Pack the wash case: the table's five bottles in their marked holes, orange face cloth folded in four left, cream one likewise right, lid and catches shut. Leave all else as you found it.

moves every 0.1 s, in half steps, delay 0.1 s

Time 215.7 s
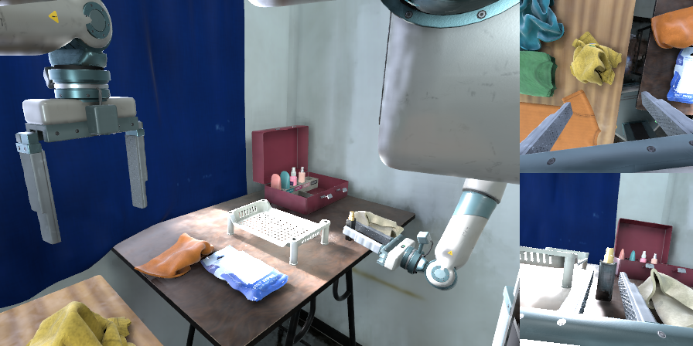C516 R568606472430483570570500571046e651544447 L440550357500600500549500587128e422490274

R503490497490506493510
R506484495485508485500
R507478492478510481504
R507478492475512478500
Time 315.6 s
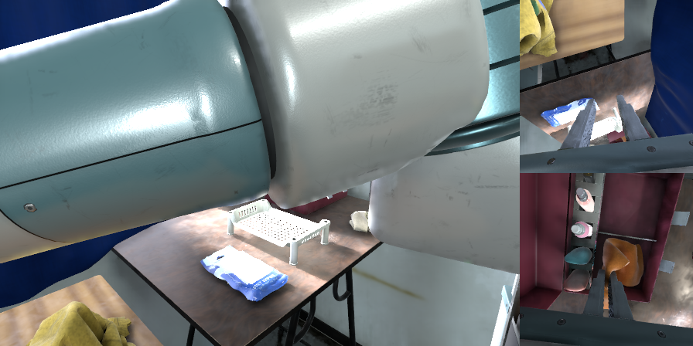C516 R533586552499600501572502430007e606504506 L422568401525579556431474568039e423522280

R490484507511500510500
R492486506508500507500
R493490503507500506500
R496492502
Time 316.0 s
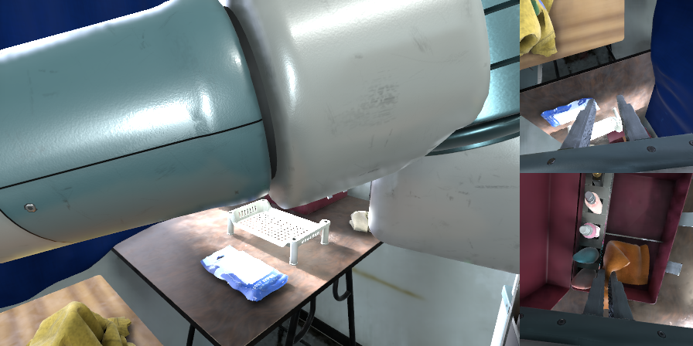C516 R532584553493600506571509431007e609503506 L422568400525579556431474568039e423522280

hold
hold
hold
hold
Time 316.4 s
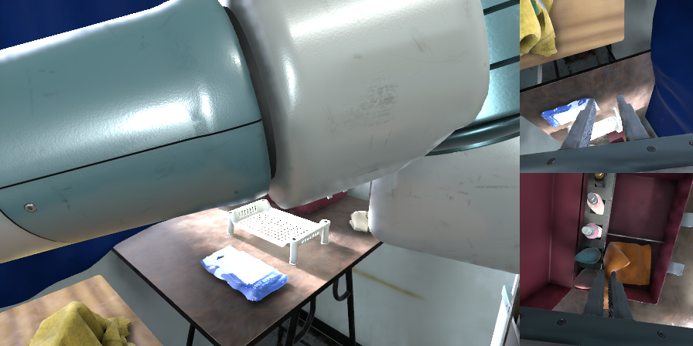C516 R531584554493599507571510431007e609503506 L422568401525579556431474568039e423522280

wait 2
R501502497501500502500
R501508497
R503516497503500503500
R503522497504500505500
R505528496504502505500
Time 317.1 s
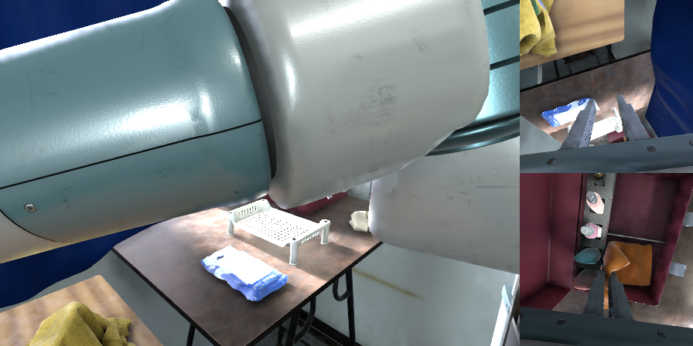C516 R531586554492599508571511431007e610504505 L422568401525579556431474568039e423522280

R505530496505502506500
R507532492505502506500
R509530491508500507500
R510530489508500507500
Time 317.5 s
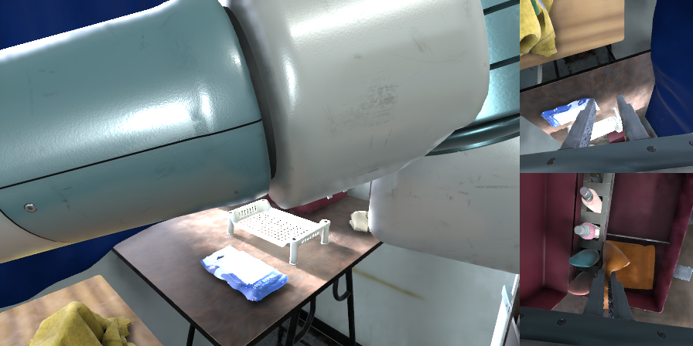C516 R532591553489599510570515430007e612504505 L422568401525579556431474568039e423522280

R511528486508500507500
R515526485506500508500
R516524482505500506500
R518522481505500506500
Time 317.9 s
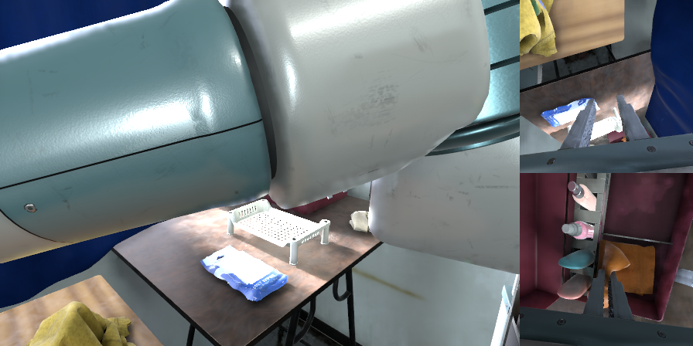C516 R534596551485598514570520431007e616504504 L422568400525579556431474568039e423522280

R519522478505500506500
R520518480505500506500
R518516481
R513510485503500503500
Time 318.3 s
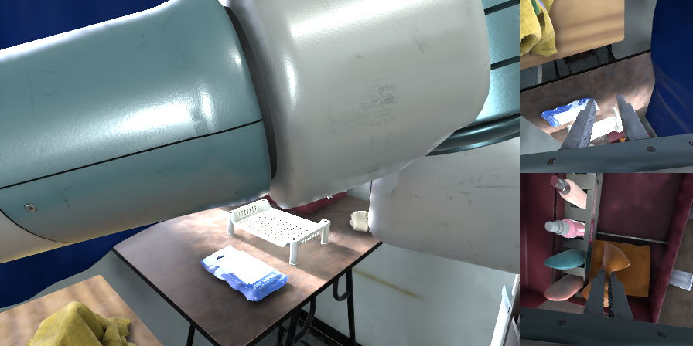C516 R537599549483597516569524432007e620504502 L422568401525579556431474568039e423522280

R510508487503500503500
hold
hold
hold
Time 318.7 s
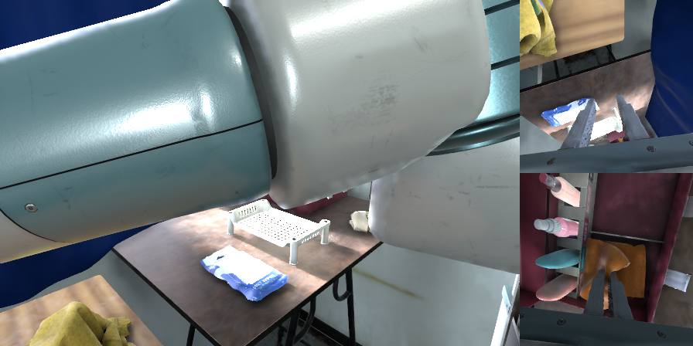C516 R538602547481597518569526432007e623503501 L422568401525579556431474568039e423522280

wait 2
R505498496
R507498492502498499500
R512500488
R513500485
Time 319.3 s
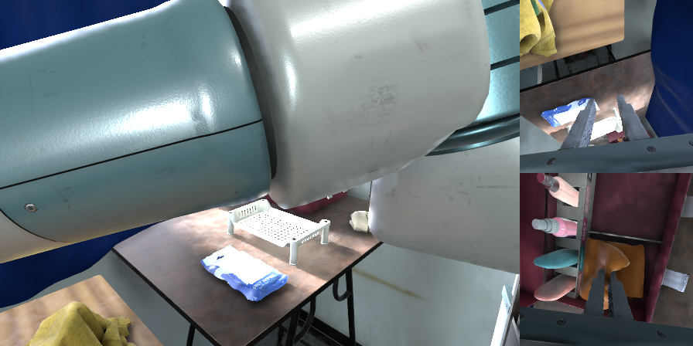C516 R539602546481597518569526432007e623503501 L422568401525579556431474568039e423522280

R513500485
R512500488
R507498490
R504498494500500500523
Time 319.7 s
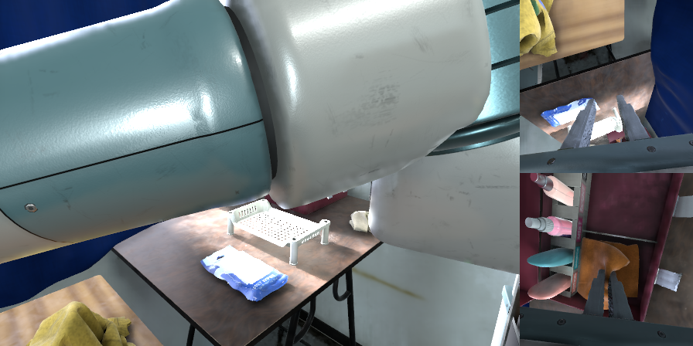C516 R541602545482597518569526433007e625502501 L422568400525579556431474568039e423522280

hold
hold
hold
hold
hold
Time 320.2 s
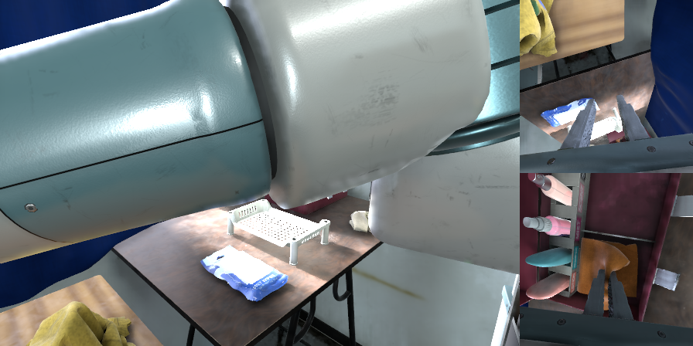C516 R541602544482597518569526433016e625502500 L422568401525579556431474568039e423522280

R501496497500500500526
hold
hold
hold
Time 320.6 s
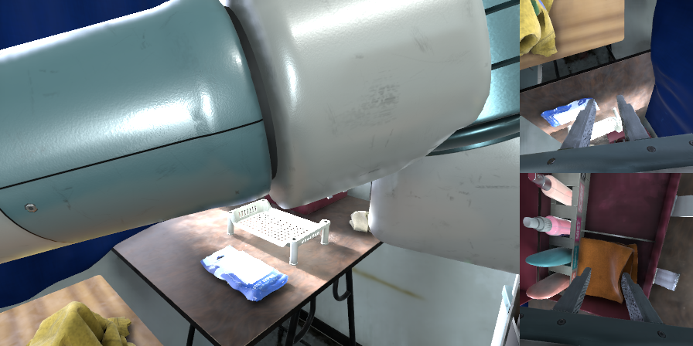C516 R541602544482597518569526433056e625502500 L422568401525579556431474568039e423522280

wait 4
R500488496
R502476495
R504458494
R505446491
R507434490
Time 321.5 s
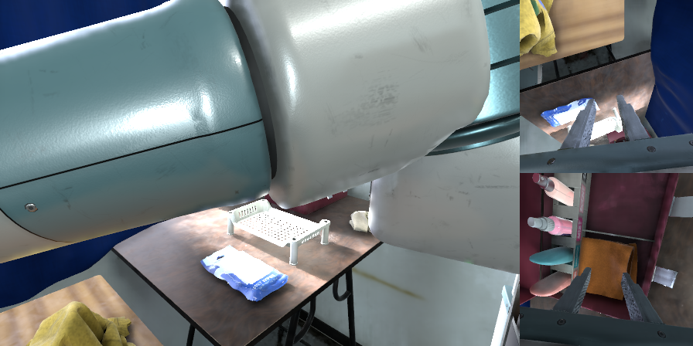C516 R541600544482597518569526433056e626501500 L422568401525579556431474568039e423522280

R510430487497500499500
R511426486496500495500
R512426484493500494500
R512430484492500493500
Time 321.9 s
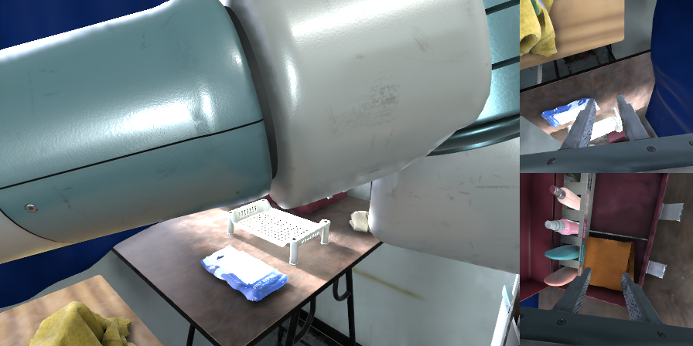C516 R543589542482597517569525432056e630498499 L422568400525579556431474568039e423522280

R513438485492502493500
R510450489495500494500
R508462490496500495500
hold
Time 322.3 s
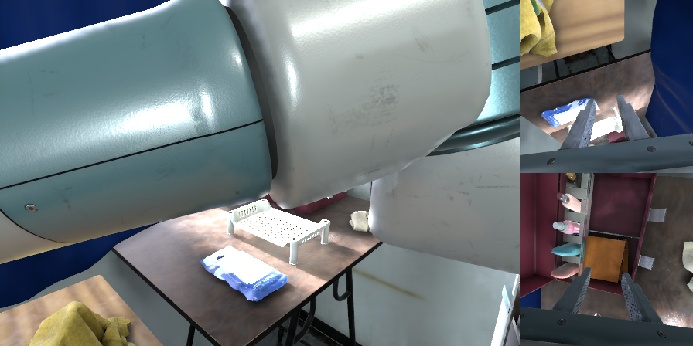C516 R545579540486598514570519431056e631496498 L422568400525579556431474568039e423522280

hold
hold
R501496497
hold
hold
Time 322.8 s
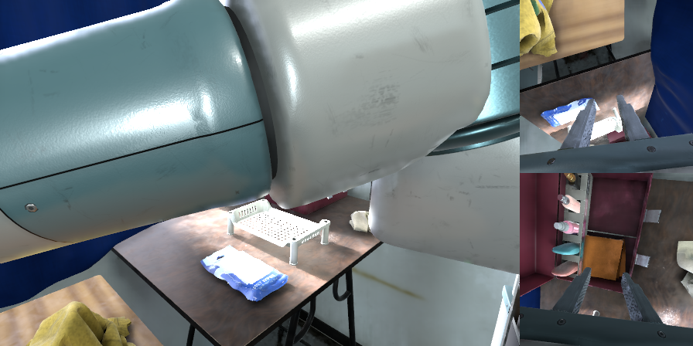C516 R545576540487598512570518431056e631496498 L422568401525579556431474568039e423522280

R512500492499506498503
R525502487497510497496
R544506476493518494500
R557510470490524493495
R570514464488530492500e528494485
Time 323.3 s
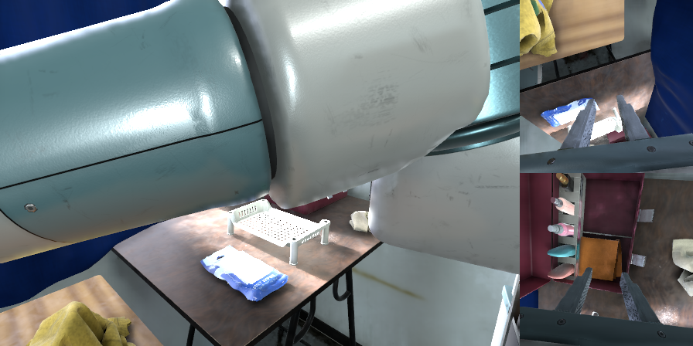C516 R548577538489599511567516428052e633495497 L422568401525579556431474568039e423522280

R577518461487532490500e534494483
R580520460487534490500e535494480
R580520460487536490496e537490479
R582526459488536492500e538488477
